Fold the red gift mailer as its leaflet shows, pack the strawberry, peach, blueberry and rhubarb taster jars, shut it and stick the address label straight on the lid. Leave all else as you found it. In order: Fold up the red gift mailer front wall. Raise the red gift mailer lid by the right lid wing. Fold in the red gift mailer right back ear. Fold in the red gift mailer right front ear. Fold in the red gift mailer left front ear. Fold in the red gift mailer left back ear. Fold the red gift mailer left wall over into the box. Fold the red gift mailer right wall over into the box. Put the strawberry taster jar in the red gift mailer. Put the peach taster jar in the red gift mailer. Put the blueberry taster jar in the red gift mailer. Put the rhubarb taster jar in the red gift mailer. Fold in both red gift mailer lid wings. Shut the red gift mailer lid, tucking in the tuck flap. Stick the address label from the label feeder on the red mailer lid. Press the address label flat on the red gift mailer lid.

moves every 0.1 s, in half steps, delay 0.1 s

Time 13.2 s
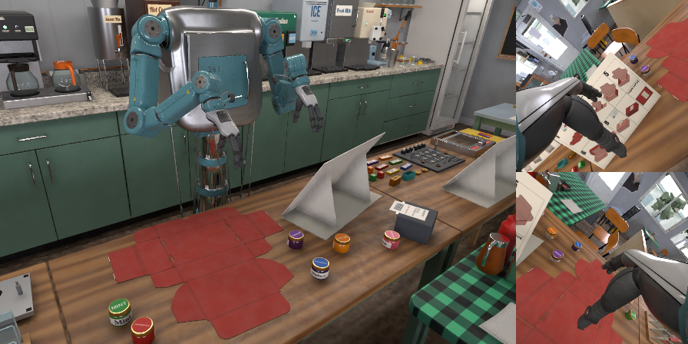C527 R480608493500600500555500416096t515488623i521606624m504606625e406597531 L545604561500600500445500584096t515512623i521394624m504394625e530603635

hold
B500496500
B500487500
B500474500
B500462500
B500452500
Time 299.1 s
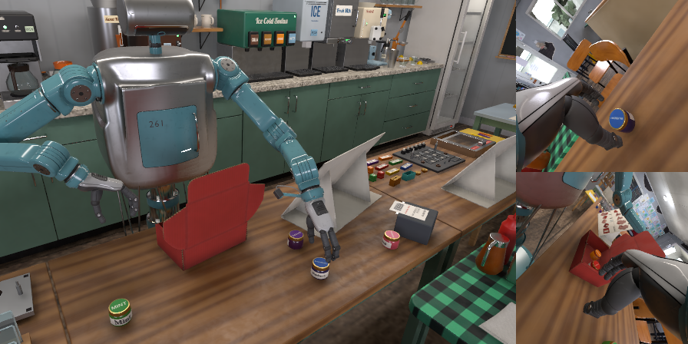C527 R406639456518598492591487539063t515508625i521585626m504586626e312601475 L547656449512599498460507592078t515500624i521406626m504407626e521609544

L502514498
L507538495
L507556493
L504560496
L502552500
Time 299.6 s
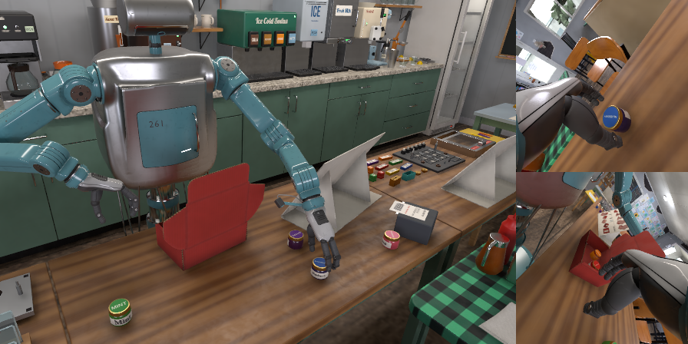C527 R406639456518598492591487539063t515508625i521585626m504586626e312601475 L548665448512599498460507592078t515500624i521406626m504407626e519610542

L500540500
L500526498
hold
L500502500
hold
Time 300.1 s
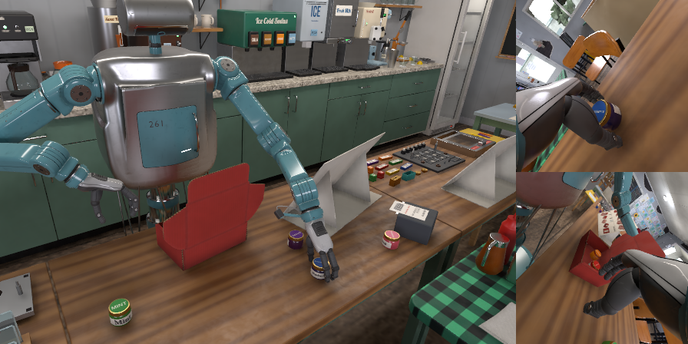C527 R406639456518598492591487539063t515508625i521585626m504586626e312601475 L548672448512599497460507592078t515500624i521406626m504407626e516611540

hold
Lt500497500m500502500
Lt500495500i500502500m500505500
Lt500495500
Lt500495500i500502500m500505500
Lt500495500i500502500m500505500
Lt500495500i500502500m500505500
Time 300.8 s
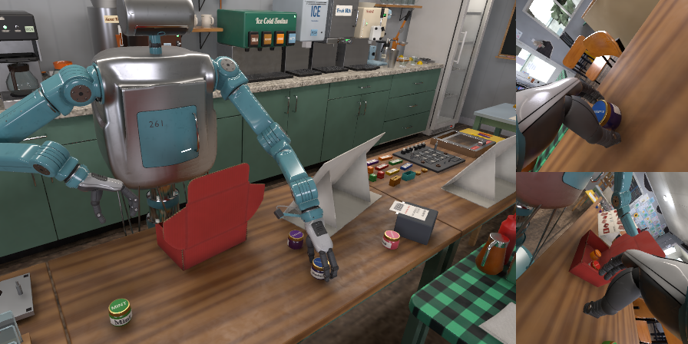C527 R406639456518598492591487539063t515508625i521585626m504586626e312601475 L548672448512599498460507592068t515494624i521408626m504413626e516611540

Lt500495500i500502500m500505500
Lt500496500i500502500m500505500
Lt500496500i500502500m500505500
Lt500496500i500503500m500505500
Lt500496500m500506500
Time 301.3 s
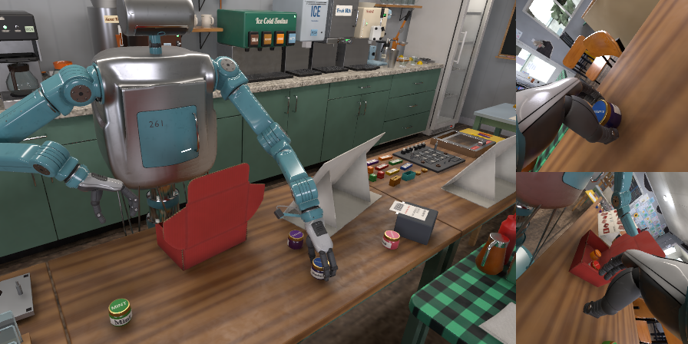C527 R406639456518598492591487539063t515508625i521585626m504586626e312601475 L548672448512599498460507592056t515487624i521412626m504421626e516611540

Lt500496500i500502500m500506500
Lt500497500i500503499m500500499
Lt500501500
Li500504500
Li500505500
Lt500501500i500505500
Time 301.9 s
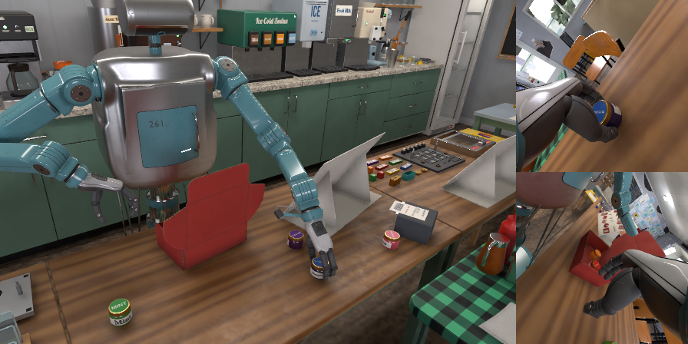C527 R406639456518598492591487539063t515508625i521585626m504586626e312601475 L548672448512599498460507592050t515486624i521417625m504423625e516611540

Li500505500
Li500505500
Li500505500
Lt500494500i500503500m500501500
Lt501482497i500509498m500505499
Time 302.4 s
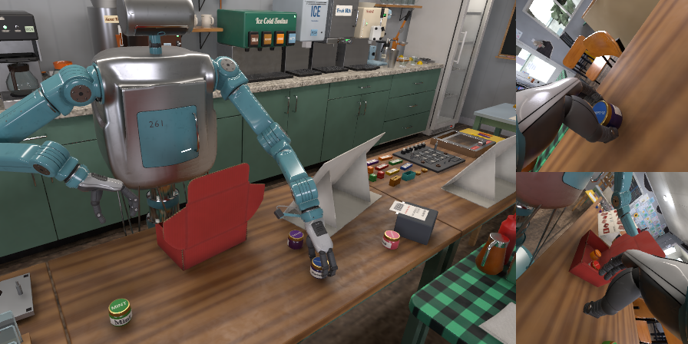C527 R406639456518598492591487539063t515508625i521585626m504586626e312601475 L548672448512599497460507592048t515486624i521424625m504423625e516611540

Lt502471493i500516496m500509498
Lt502471493i499519496m500509498
Lt503471492i499521495m500511498
hold
L500498500t503471492i499521495
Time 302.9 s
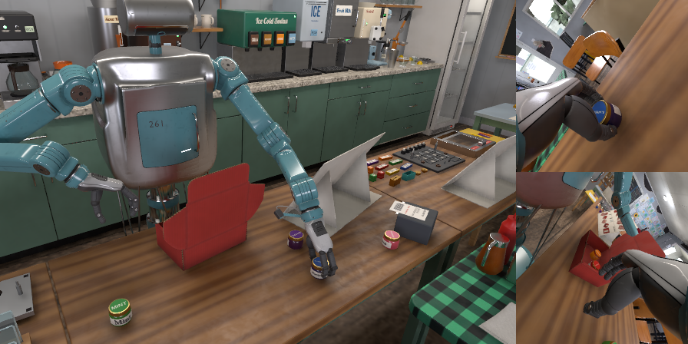C527 R406639456518598492591487539063t515508625i521585626m504586626e312601475 L548672448512599498460507592042t515482624i521424625m504425625e516611540

L500492500
L500474504
L499444508
L498424520e534488538
L492422539500502500500
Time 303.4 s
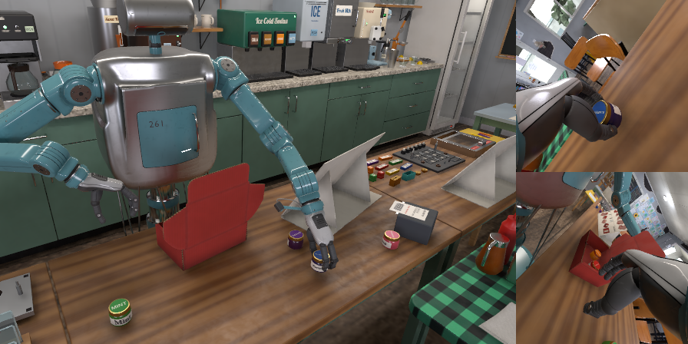C527 R406639456518598492591487539063t515508625i521585626m504586626e312601475 L548664449512599497460507592042t515482624i521424625m504426625e518611542

L488434557500504500500
L483446567500504500500
L478456572500506500500
L474466578502508502500
L473476582502508502500
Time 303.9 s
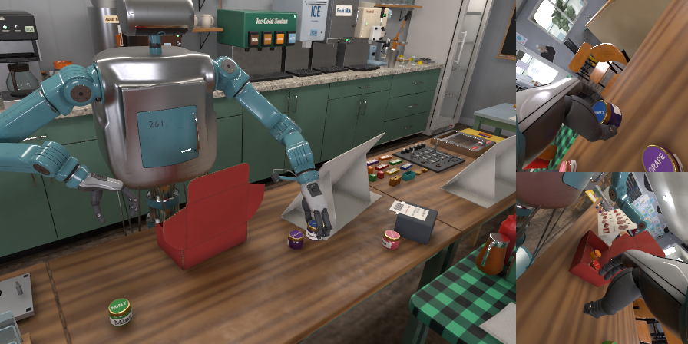C527 R406639456518598492591487539063t515508625i521585626m504586626e312601475 L544649465513599496464508593042t515482624i521425625m504426625e527610559

L473480584502508500500
L469484583502512500500
L463488581500518502500
L456494576500524502500e515462584
L450502573502530502500
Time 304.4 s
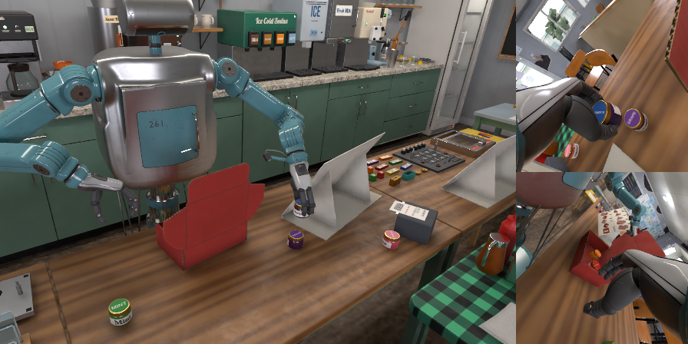C527 R406639456518598492591487539063t515508625i521585626m504586626e312601475 L536645486512599495475508596042t515482624i521425625m504426625e531606581

L446508573502534500500
L444508573500534500500
L445510567500534502500t501471492m501510497
L446516555502534502500
L447520545502536502500
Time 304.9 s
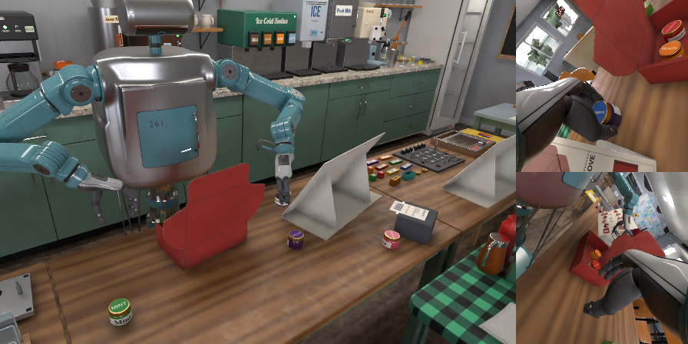C527 R406639456518598492591487539063t515508625i521585626m504586626e312601475 L522647503510599492504508600042t515482624i521425625m504426625e534594601

L447518541500534502500
L444516534500534500500
L437512524500532500500
L429508509502528500500
L418504491502526502500
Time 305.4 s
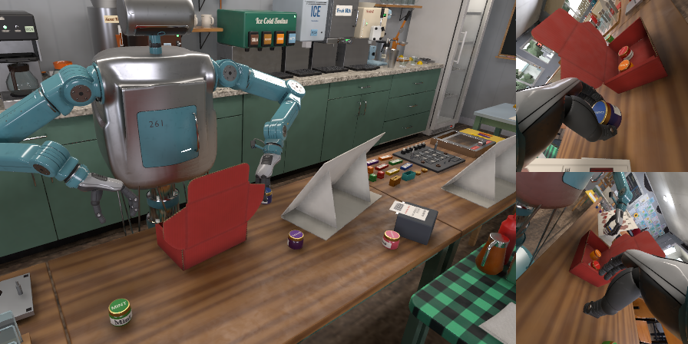C527 R406639456518598492591487539063t515508625i521585626m504586626e312601475 L507651512508599489533507594042t515482624i521425625m504426625e534588606

L416498479500522502500
L417494467500518500500
L420488459500514500500
L420486453500510500500
L423486452500508500500
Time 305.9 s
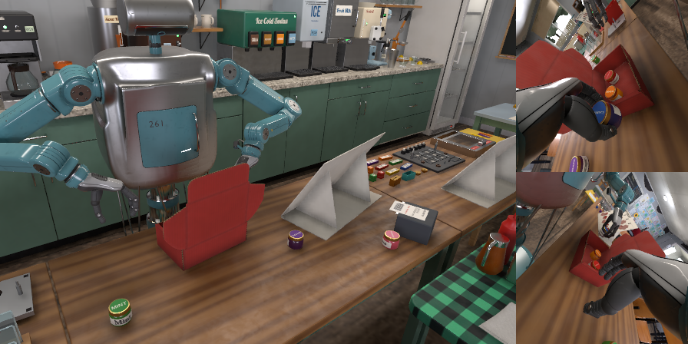C527 R406639456518598492591487539063t515508625i521585626m504586626e312601475 L486650505505599489549507587042t515482624i521425625m504426625e530603596

L425490450
L427496448500504502500
L427500446
L427502446500502500500
L425500448500502500500
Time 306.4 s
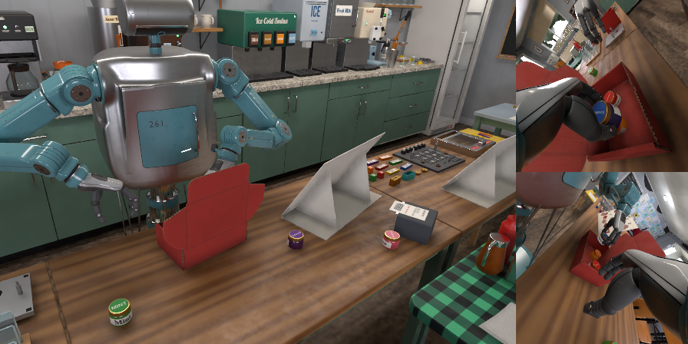C527 R406639456518598492591487539063t515508625i521585626m504586626e312601475 L466649491504599489552507585042t515482624i521425625m504426625e520619575

L425496450
L425496452498502500500
L440496462498502500500
L468498481
hold
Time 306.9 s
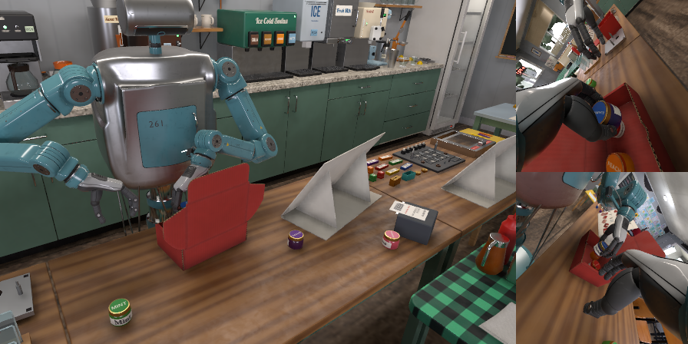C527 R406639456518598492591487539063t515508625i521585626m504586626e312601475 L448648480505599489554507584042t515482624i521425625m504426625e506627556

hold
hold
L498530500
L496560500t503471492
L498576502
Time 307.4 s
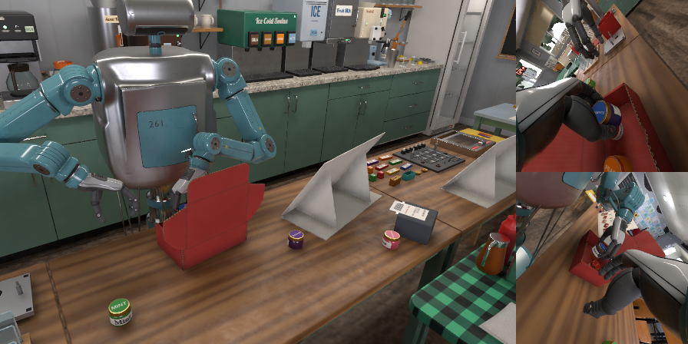C527 R406639456518598492591487539063t515508625i521585626m504586626e312601475 L448652480505599488553507584042t515482624i521425625m504426625e505627556

L500572502
L500564502
L500552502
L500538502
L500526500
